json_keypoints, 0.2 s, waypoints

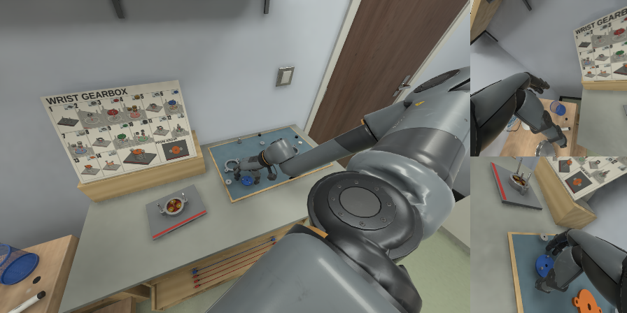R 415 -356 36, 1 -1 -100, 87 50 0, 64, tips 17 8 124, 27 88 125, 6 89 124, -13 40 66. L 479 218 432, 0 0 -100, -92 -40 0, 96, tips 17 13 122, 29 -106 123, 6 -107 125, -18 -107 121. Base. Head -38 45. Camera 113 -50 601, 55 -44 -71, -62 -78 0
{"right": {"points": [413.8, -354.2, 156.4, 378.4, -376.6, 36.3, 451.7, -334.8, 36.6], "thumb": [16.9, 7.6, 123.6], "index": [27.3, 88.2, 124.8], "middle": [5.6, 88.6, 124.4], "ring": [-13.1, 40.3, 66.2]}, "left": {"points": [479.8, 218.2, 552.1, 426.2, 195.1, 432.2, 532.7, 241.0, 431.9], "thumb": [16.9, 12.6, 122.0], "index": [29.1, -106.0, 123.5], "middle": [5.6, -106.9, 124.6], "ring": [-18.0, -107.0, 121.0]}, "base": [0.0, 0.0, 0.000], "head": [-0.671, 0.786]}

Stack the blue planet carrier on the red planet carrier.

{"right": {"points": [413.9, -354.5, 156.2, 377.9, -377.2, 36.0, 452.7, -334.6, 36.4], "thumb": [16.9, 5.5, 123.5], "index": [27.5, 88.3, 124.8], "middle": [5.6, 88.5, 124.6], "ring": [-13.1, 40.3, 67.4]}, "left": {"points": [480.2, 217.9, 551.9, 426.5, 195.1, 432.1, 533.2, 240.7, 431.7]}}
